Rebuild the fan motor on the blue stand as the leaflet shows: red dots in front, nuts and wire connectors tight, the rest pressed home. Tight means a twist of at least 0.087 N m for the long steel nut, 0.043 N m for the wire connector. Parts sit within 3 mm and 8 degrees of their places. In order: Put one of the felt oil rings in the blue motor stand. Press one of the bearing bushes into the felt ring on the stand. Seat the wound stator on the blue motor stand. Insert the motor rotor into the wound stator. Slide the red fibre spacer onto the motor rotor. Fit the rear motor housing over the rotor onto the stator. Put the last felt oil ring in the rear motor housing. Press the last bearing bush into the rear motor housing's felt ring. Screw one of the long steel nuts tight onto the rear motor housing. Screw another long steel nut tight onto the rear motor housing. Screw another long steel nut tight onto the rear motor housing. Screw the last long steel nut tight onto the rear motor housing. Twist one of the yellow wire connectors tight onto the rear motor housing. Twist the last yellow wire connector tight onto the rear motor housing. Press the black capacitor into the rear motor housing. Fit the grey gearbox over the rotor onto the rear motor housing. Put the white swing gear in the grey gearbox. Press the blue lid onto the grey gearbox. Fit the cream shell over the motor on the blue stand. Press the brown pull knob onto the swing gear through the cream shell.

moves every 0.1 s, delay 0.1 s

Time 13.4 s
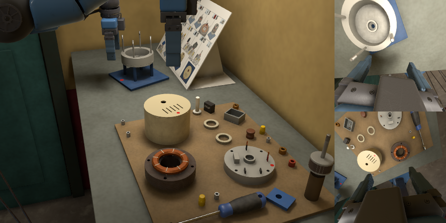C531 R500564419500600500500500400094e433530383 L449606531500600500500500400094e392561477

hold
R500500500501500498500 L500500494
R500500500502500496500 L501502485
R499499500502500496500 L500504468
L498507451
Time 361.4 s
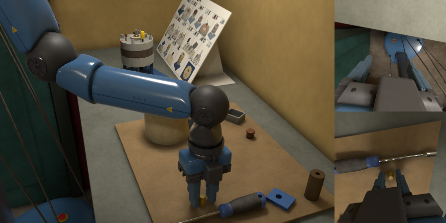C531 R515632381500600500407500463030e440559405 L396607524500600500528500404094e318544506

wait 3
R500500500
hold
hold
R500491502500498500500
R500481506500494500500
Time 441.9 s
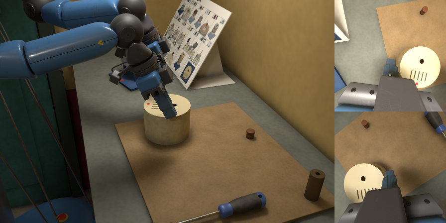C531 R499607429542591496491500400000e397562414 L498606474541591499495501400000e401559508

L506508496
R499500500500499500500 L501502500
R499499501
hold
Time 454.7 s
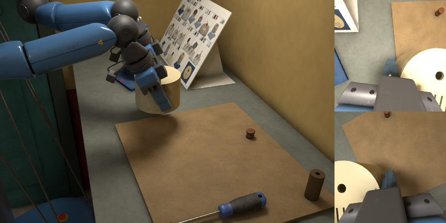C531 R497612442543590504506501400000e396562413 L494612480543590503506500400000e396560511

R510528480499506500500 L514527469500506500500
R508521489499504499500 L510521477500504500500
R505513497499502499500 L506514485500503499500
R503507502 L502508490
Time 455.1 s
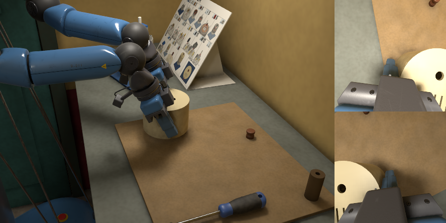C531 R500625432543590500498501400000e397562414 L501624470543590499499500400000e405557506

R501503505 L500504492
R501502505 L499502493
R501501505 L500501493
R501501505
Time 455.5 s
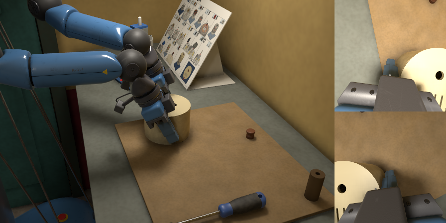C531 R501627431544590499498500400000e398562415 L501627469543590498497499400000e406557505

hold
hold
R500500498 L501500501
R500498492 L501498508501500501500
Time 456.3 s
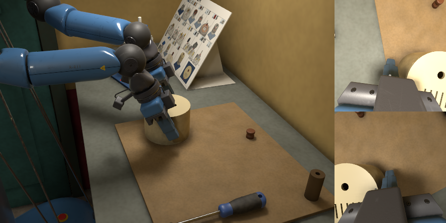C531 R501622428544590498496500400000e397562415 L501622475543590500500500400000e404558507

R498478499500502500500 L488457544501489502500
R498479500 L490457548500488502500
R499479500500502500500 L490459550500487503500
R500480499 L489461550501487503500
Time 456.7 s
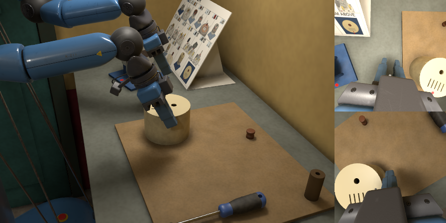C531 R500612428544590497494500400000e396562414 L495603494540592507517500401020e397560513

R500487499 L486463551500488503500
L483464552500488503500
L483463552500487503500
L484464551499487503500
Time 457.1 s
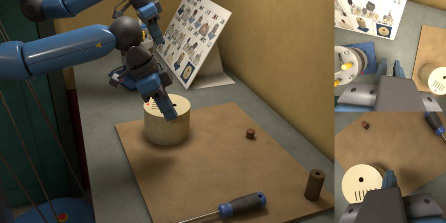C531 R500608428544590497492500400000e396562414 L489587517534593513535500406020e395561517

L481467553499487503500
L478471554499487503500
L479479551499488502500
L481488545499490501500
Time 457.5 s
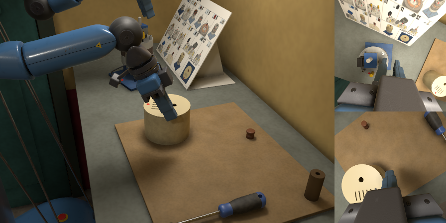C531 R500608428544590497492500400000e396562414 L480573539528595516552500415020e396561522

L486501530499493502500
L492511515500496503500
L497510505
L499503501
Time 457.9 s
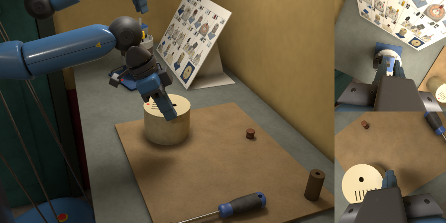C531 R499608428544590497492500400000e396562414 L474574551523596517559500419020e395561524

hold
hold
L498504500499499500500
L497509500
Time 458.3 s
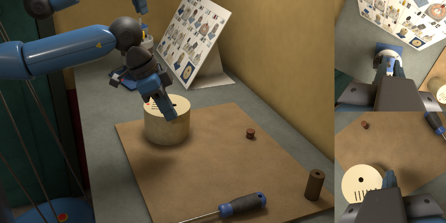C531 R500608428544590497492500400000e396562414 L474575551523596518559500420020e395561524

L497513500
L498515500
L499514500
L500512500500500499500
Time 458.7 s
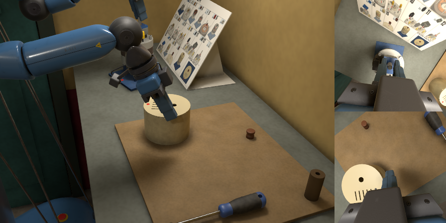C531 R500608428544590497492500400000e396562414 L473581551523596517560500420020e391562524

L500509500
L500506500
L500504500
L500504500
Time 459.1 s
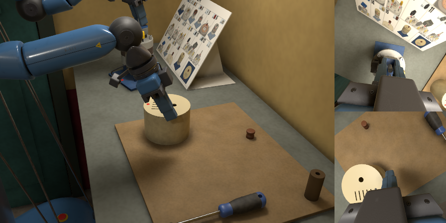C531 R500608428544590497492500400000e396562414 L473584551524596517560499420020e389562523

L500506500
R500500500 L500508500
L501510500
L501512501
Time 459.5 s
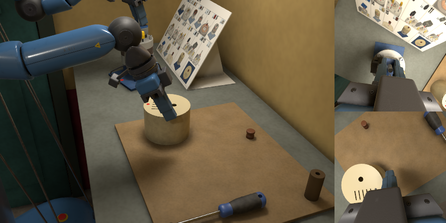C531 R499608427544590497492500400000e396562414 L473584551525595518560499420020e389562523

hold
hold
hold
L500509500
L500506500
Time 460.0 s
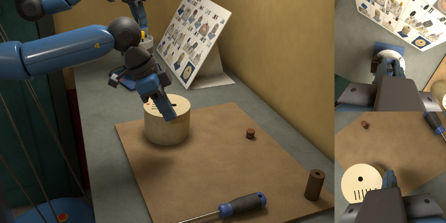C531 R499608427544590497492500400000e396562414 L473584551525595518560500420020e389562523

L499502500
L499497499
L499490499
L500483498
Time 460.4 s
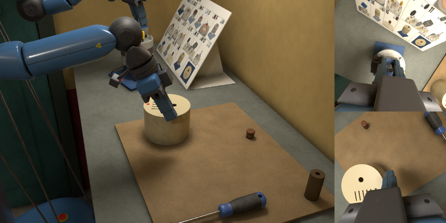C531 R500608428544590497492500400000e396562414 L473584551524596517560500420020e389562523

L500480499
L501480499
L503482495500501500500
L506487487501504500480
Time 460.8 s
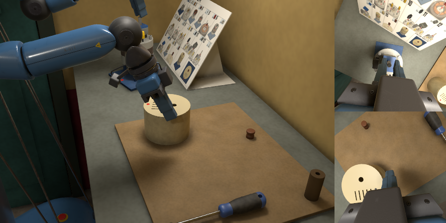C531 R499608428544590497492500400000e396562414 L473576550524596517560499420020e393561524

L513496470501508499500
L520504454501512498500
L522512445502514497500
L523519442501515496500
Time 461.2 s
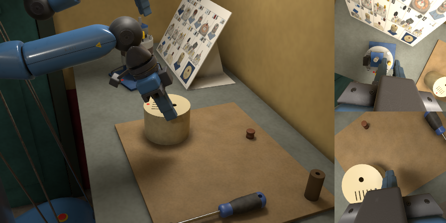C531 R500608428544590497492500400000e396562414 L479574538527595516550500414016e396561522

L522523441501515497500
L521525441501515497500
L520526442500515496500
L519527443499515496500
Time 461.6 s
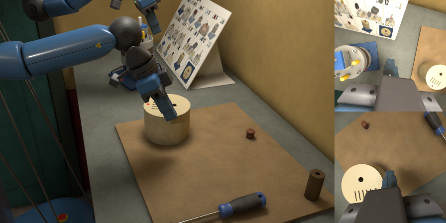C531 R499608428544590497492500400000e396562414 L489583512534593512530501405000e397560517

L517528443499515497500
L516530444500515497500
L515531447500514496500
L514530452499513497500
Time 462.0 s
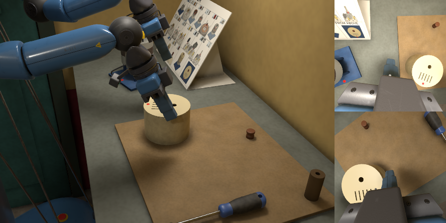C531 R500608428544590497492500400000e396562414 L496594490539592504511500401000e400559511

L509525465499510498500
L505517480499506498500
L502509492
hold
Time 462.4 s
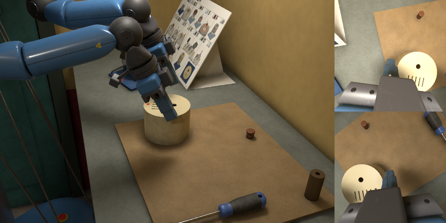C531 R500608428544590497492500400000e396562414 L502606472543590498494500400000e404557507

hold
hold
R493505502500510500500 L507505498500510501500
R488510504500517500500 L513511495500518501500
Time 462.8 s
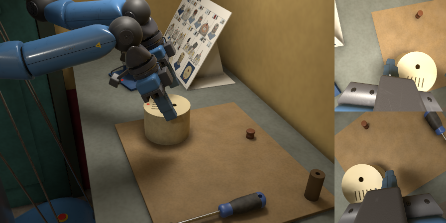C531 R499608428544590497492500400000e396562414 L502607471544590497493500400000e404557507

R491515504499512500500 L509517497500512500500
R497518501 L502520499500504500500
R499518500 L499520500
R499516500 L499518499
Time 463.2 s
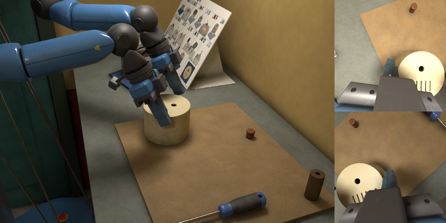C531 R496614429542590489476499403000e394562413 L506614470541590489476500403000e407556507

R499514500 L499516500
R500511500 L500513499
R501506503 L500507497
R502502507 L499502494
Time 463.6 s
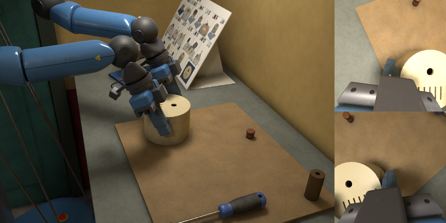C531 R496621429542590489476499403000e394562413 L505622469542590489476500403000e408556506

R502501508 L498500493
R502500507 L498500493
R502500507501500500500
L498500493
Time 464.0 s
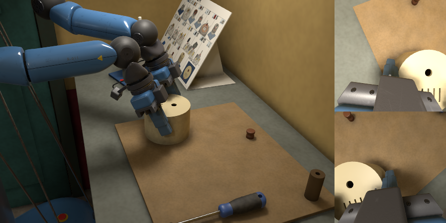C531 R496621430542590488476499403000e396562413 L505622468542590490476500403000e409556506

hold
hold
R502494508 L497494495
R502487511500499500500 L496487498500499500500
